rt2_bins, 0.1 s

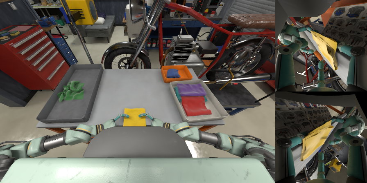R 287 -17 911, 29 84 -47, 15 44 88, 81, tips 0 -49 147, 42 24 147, -42 25 147. L 284 62 910, 32 -83 -46, -16 43 -89, 81, tips 0 49 147, 42 -24 147, -42 -24 146. Base. Head 0 52. Camera 98 0 1487, 61 0 -79, 0 -100 0

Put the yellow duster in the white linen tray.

0 128 126 126 128 128 128 146 128 131 128 126 127 128 130 127 128 128 129 126 128 128 128 147 128 125 128 127 129 128 130 129 128 128 128 128 128 128
